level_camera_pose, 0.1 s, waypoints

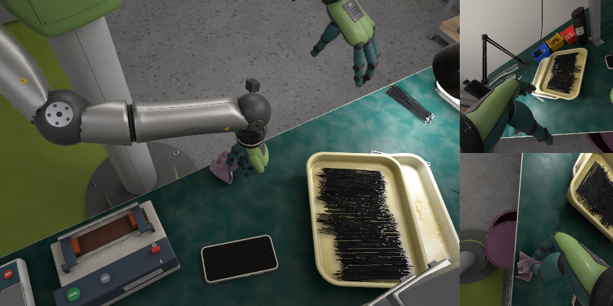R 25 740 438, -58 81 4, 81 58 -6, 0, tips 15 36 124, 17 53 126, 6 45 63, -10 43 56, -22 42 51. L 236 514 544, 0 100 0, -71 0 70, 96, tips 15 12 123, 21 -106 124, 4 -106 125, -13 -107 122, -28 -104 102. Camera 783, 2 85 53, 100 -2 0
R506685360442581504581558494000t500500500i500500500m500500500r500500500l500500500 L559629386500600500429500570096t500500500i500500500m500500500r500500500l500500500

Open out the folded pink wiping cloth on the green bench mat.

R506685360442582504581558494003t499496500i501502501r500499501
